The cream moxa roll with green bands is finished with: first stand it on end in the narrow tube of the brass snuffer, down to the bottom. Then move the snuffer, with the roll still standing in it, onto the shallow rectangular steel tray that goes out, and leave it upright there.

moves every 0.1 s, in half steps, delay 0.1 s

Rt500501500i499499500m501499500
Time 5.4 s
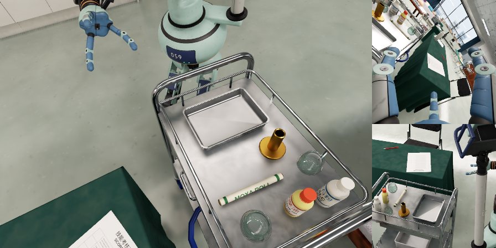C555 R438588382538518409415467458142t500418647i571541647m429541647e457502451

Rt500503500i494497501m506497501
Rt500521506i478488506m520489506
Rt500532507i478488505m521488505
Rt500532505i478487503m518489503
Rt500532501i478487501m511493500
Rt500532497i479488499m509495499
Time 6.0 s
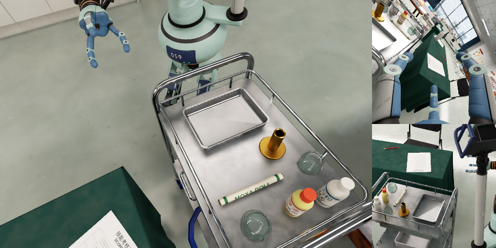C555 R439588382538518409415467458089t500452653i546527652m452528652e457502451

Rt500531494i482489498m508496498
Rt500525494i483490498m508496498
Ri485491498m507496498
Ri486492498m507496497
Rt500502499i486492496
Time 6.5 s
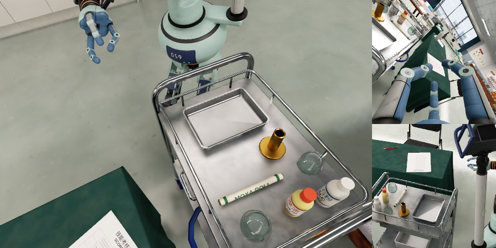C555 R439588382538518409415467458030t500492647i517510650m464521649e457502451

Rm503498498
hold
R509500492507496510500
R522502482518492527500
R542504466526484547500
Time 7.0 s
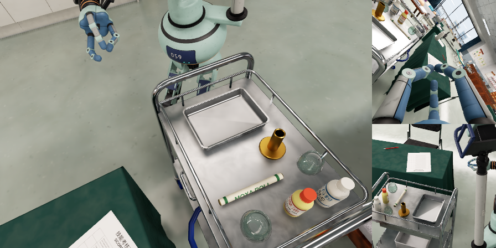C555 R441589380538527412420462453021t500492647i508505647m467519647e462500452

R561506448531474562500
R577506430530466566500
R590504417521460563500
R595504409513454554500
R597502405506454547500
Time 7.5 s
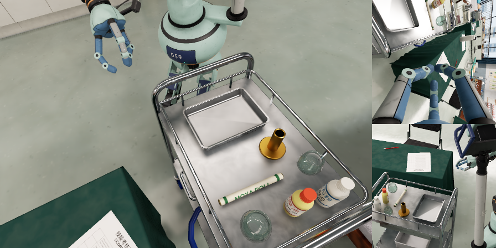C555 R459591364537563432463443427021t500492647i508505647m467519647e478495455

R597502402501454541500
R594502404496456537500
R595504406493454542500
R600506405490448551500
R603510405489442555500
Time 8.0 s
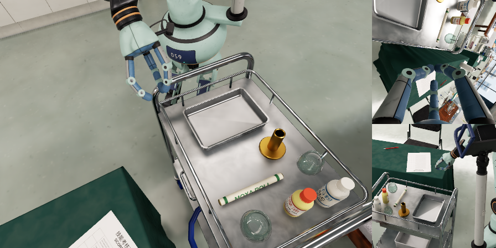C555 R485592338533578447522438425021t500492647i508505647m467519647e480499442

R601516409489442555500
R600524413490442556500
R602534419493442559500
R605550427499446562500
R602564439504452565500
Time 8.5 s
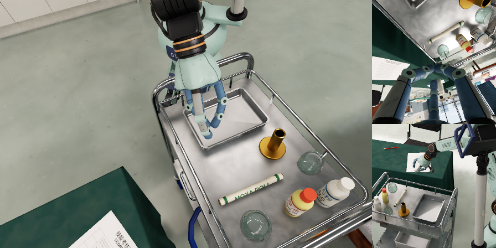C555 R513598315515588454584464460021t500492647i508505647m467519647e492512420

R594582457511460567500
R588600476521470571500
R575608495525488573500
R556604507522504573500
R535582514516514560500
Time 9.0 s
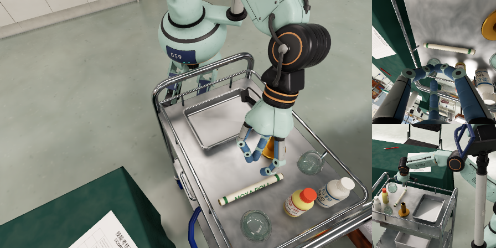C555 R536624307463588471593534484021t500492647i508505647m467519647e521545400

R519556515509516541500
R508532511504512524500
hold
hold
hold
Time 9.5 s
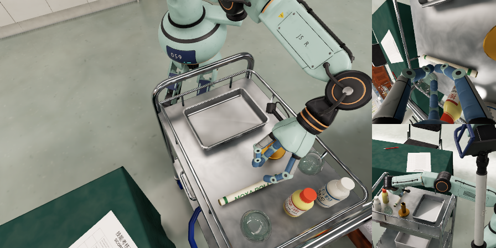C555 R538631309444580478583552479021t500492647i508505647m467519647e531564397

hold
R500502500
R499508499
R497536491
R495566483
R496582482
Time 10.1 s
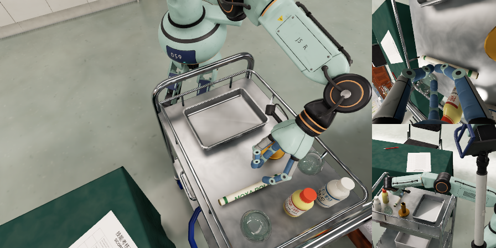C555 R538636308444580478583552479021t500492647i508505647m467519647e531572396

R497574486
R497556494499500501500
R500536497
R501516499
hold
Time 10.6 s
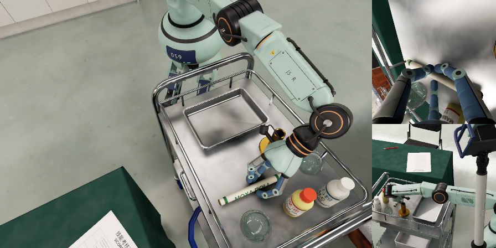C555 R537651306444580478582552478020t500491647i507503646m467519647e532587395

Ri500502502
Ri501503503
Rt500497500i504503501m506496500
Rm511494500
hold
Rt500499500m511494500
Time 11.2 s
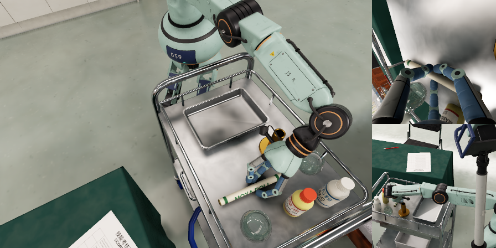C555 R537651306444580478582552478017t500489647i507503645m474515647e532587395

Rm511494500
Rt500504498i498500500m504497498
Rt500511494i488495493m512493492
Rt500517490i480491487m520489487
Rt500514492i482492488m519490489
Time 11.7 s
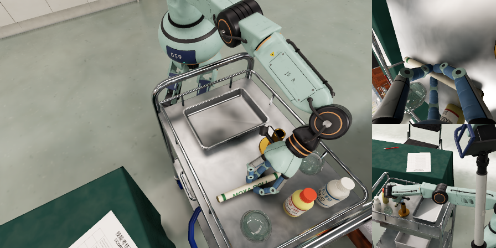C555 R537651306444580478582552478010t500492645i507501644m480511646e532587395

Rt500518489i477490483m524488486
Rt500520487i475488480m526486483
Rm527486483
Rm526486484
R501494499501498499500
R501472499502492496500t500519488
R499442499502486490500
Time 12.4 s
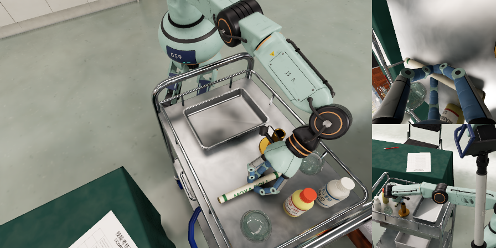C555 R538647305446581476584551482008t500493644i506501644m480511645e532582395

R497404503498482483500
R497382503492480477500t500518488m525485484
R498372504485480467500i476488481m525486485
R500388508483480456500
R501408516480484442500m524486485
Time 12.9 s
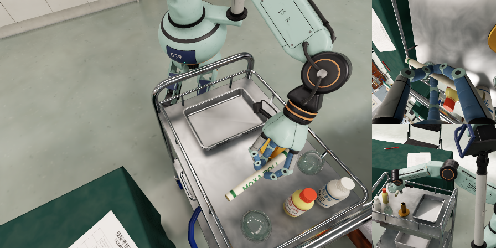C555 R538620306472588460596527493008t500493644i506501644m480511645e518537403

R505428523478490430500
R512424530478506422500
R518418536485520423500
R522434540496530429500
R525456543507536432500
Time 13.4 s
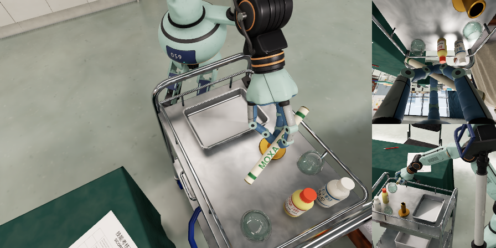C555 R544599316527578444588456481008t500493644i506502644m480511645e500511421

R527482543517536440500
R530500543524536441500
R532508545528536443500
R532510545531534446500
R532508545534530446500
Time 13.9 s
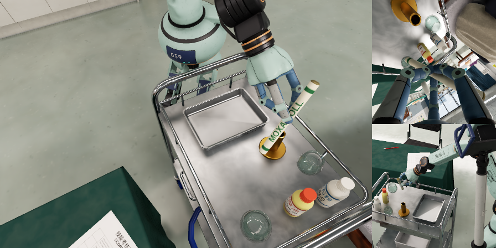C555 R552598328548570448542429443008t500493644i506502644m480511645e496507428

R527508540531526448500
R521506530526520455500
R514504520519514465500
R507502510510506482500
hold
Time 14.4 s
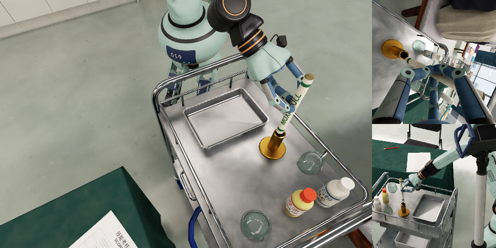C555 R557599334561563452512432427008t500493644i506502644m480511645e495506428

hold
hold
R503504503499500499500
R507508507
R506514506
R501518501
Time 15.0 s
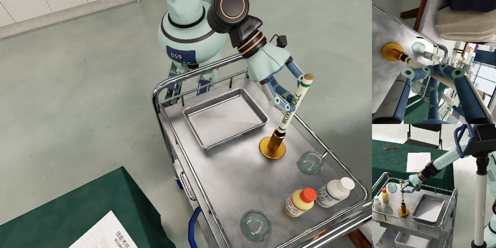C555 R558600335562562452512432428008t500493644i506502644m480511645e495507427

R500522500
R500522500
R500528500
R500538500
R500548500
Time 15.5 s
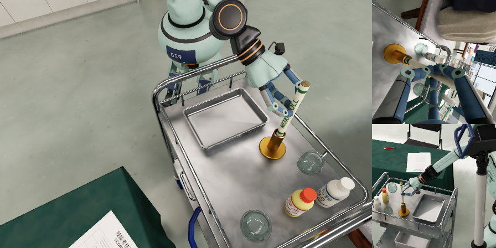C555 R558608335562562452512432428008t500493644i506502644m480511645e496510423

R500552500
R499552501
R499546501
R500534500
R500522500
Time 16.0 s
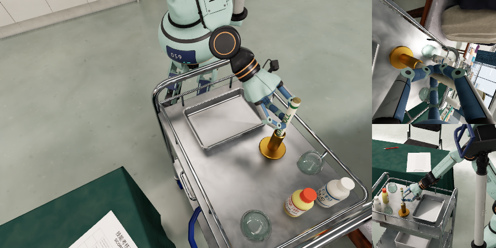C555 R558621335562562452512432428008t500493644i506502644m480511645e498515416

R500512500
R500506500
R500504500
R500502500501500499500
Rm525486485
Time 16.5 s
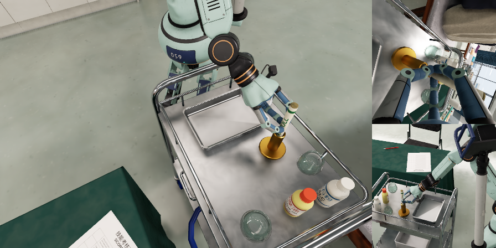C555 R558623335562562452512432428008t500493644i506502644m480511645e498516415

hold
Rt500499502i496500500m507496496
Ri501502502m486508501
Rt500499502i500503503m485508502
Ri499504502m484509502
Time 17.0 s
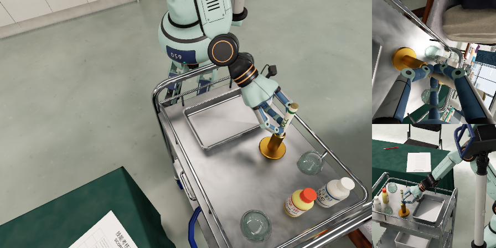C555 R558623335562562452512432427019t500491647i508504647m469518647e498517415

Ri499501500m484509500
Ri499499499m485509499
hold
Rm494503500
Rm498501500
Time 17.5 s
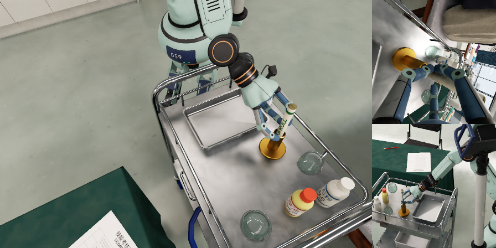C555 R558623335562562452512432427032t500492647i507505647m453527646e498517415

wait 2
R507508507501500504500
R514516514503500506500
R514522514504500507500
R511530512507500507500
R506548506507500507500
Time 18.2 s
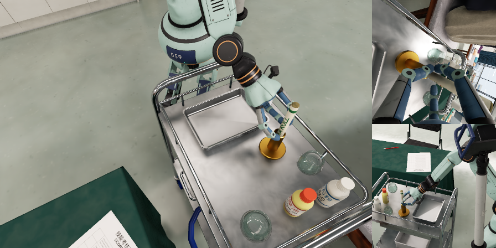C555 R560626338560566454514435426032t500492647i507505647m453527646e501518414

R501562501504500507500
R496552496
R492534494501500501500
R492516497
hold
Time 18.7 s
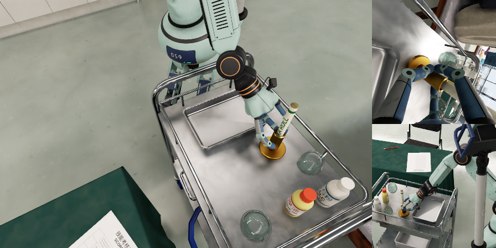C555 R559639337557569456517438424032t500492647i507505647m453527646e503524409

hold
hold
Rt500496500i504501500m511494500
hold
Rt500497500i503501500m511494500
Rm510494500
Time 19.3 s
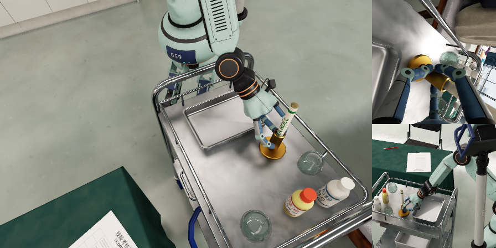C555 R559639337557569456517438424029t500488647i510505647m461522647e503524409

Rm510494500
Rt500504498i494497497m505497499
Rt500514492i482490488m515491494
Rt500524485i471484476m528484486
R500500500t500520488i475487480
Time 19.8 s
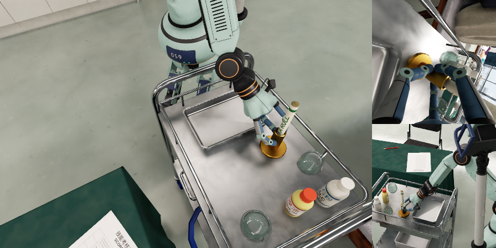C555 R559639337557569456517438424018t500492644i507502644m469518646e503524409

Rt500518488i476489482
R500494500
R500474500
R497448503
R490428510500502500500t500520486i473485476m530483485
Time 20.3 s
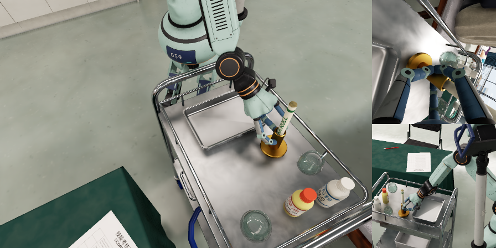C555 R559634338557569456517438424016t500494644i506502644m469516645e502521412

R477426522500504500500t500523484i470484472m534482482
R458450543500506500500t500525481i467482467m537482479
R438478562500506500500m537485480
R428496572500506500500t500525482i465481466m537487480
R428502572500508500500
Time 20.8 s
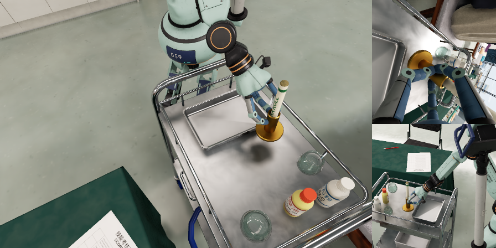C555 R549623348555569454513438423013t500496643i507503645m470511644e494508425

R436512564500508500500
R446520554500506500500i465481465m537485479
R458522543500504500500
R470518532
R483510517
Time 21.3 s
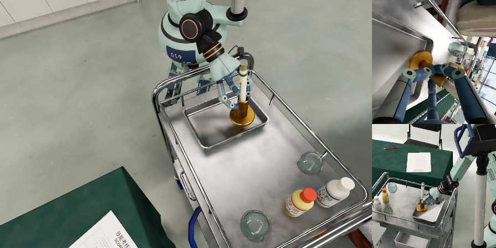C555 R534627363553569450509437423013t500497643i507503645m470511645e489506428

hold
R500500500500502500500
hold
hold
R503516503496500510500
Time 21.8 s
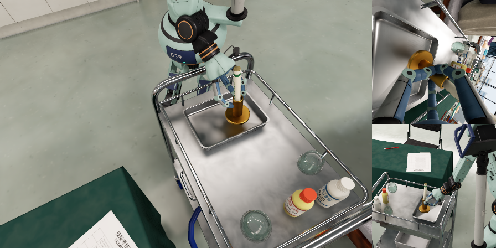C555 R532629364552569450508438422013t500497643i507503645m470511644e489506428

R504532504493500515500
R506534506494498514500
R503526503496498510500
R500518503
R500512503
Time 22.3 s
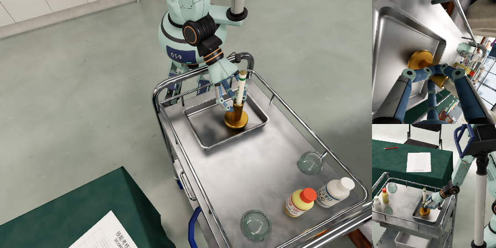C555 R533636365545572447515435425013t500497643i506503645m469511644e492510423

R499506501499502501500
hold
R500498500500500500500
R500498500
hold
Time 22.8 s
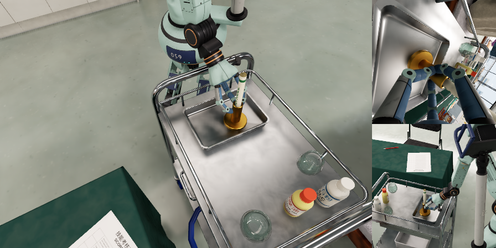C555 R533637365545572447515435425013t500497643i506503645m469511644e493510422

R500500500t500507495i479488483m519493493
Rt500484502i508505500m480511503
Rt500484502
Rt500482502i509507500m480512502
Rt500479502i511508501m482510498
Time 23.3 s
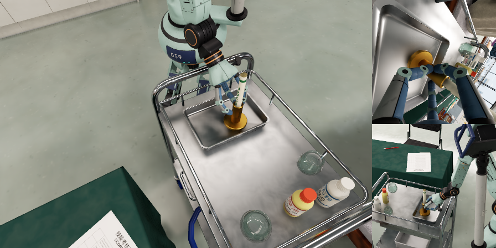C555 R533637365545572447515435425041t500481645i513507645m452520648e493510422

Rt500478502i513508502m489509498
Rt500480501i514508502m495508499
Ri515508502
Ri515508501m502503501
Ri511506500
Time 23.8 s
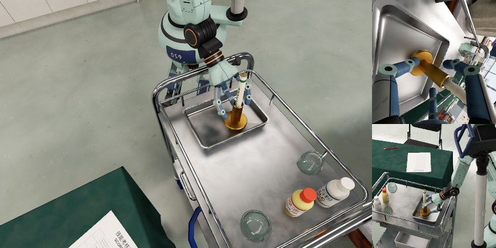C555 R533637365545572447515435425081t500455647i532518647m444530646e493510422

hold
Rm501501500
hold
R499496501t500490500i510506500m507496500
R488472511500496500500m507496500
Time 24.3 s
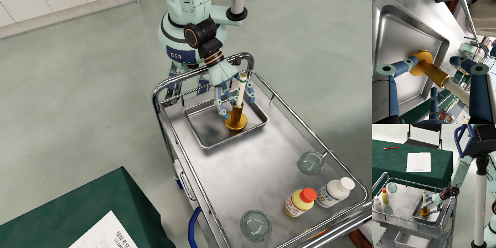C555 R533636365545572447515435425090t500450647i543524647m448530647e493510422

R477440522500494500500
R470412532500488500500
R468396536500484500500
R465390536500482500500t500499500
R467394535500480500500
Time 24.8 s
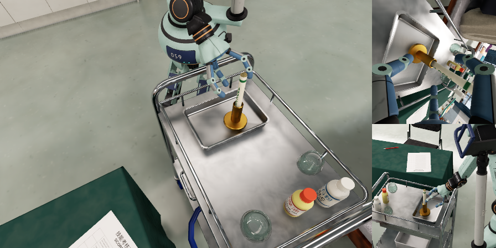C555 R525611374552571452525434429095t500445647i548528647m452528647e485496449

R471414528501484501500
R480440519501488501500
R491470508
R497488503
hold
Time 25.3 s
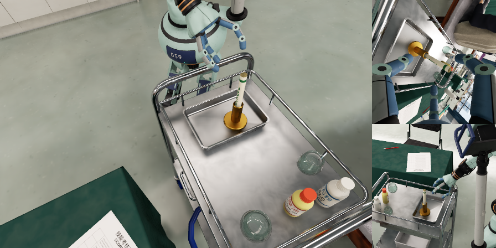C555 R521600378555572457530435430095t500444647i548528647m452528647e484492465

hold
hold
hold
hold
hold
